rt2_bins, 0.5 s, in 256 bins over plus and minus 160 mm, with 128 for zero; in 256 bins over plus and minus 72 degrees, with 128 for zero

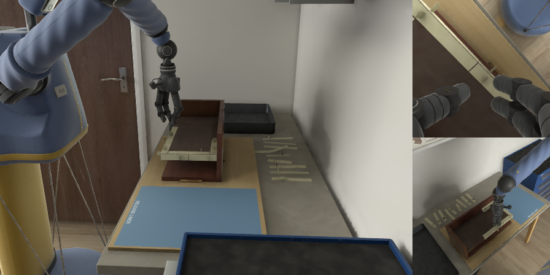R 574 -21 204, 1 0 -100, -69 72 -1, 27, tips 0 -26 177, 15 24 178, -15 24 179. Base. Camera 815 -1462 649, -6 94 -34, 100 7 0

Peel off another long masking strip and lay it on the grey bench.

0 123 130 114 128 128 127 209 128 128 128 128 128 128 128 128 128 128 128 128
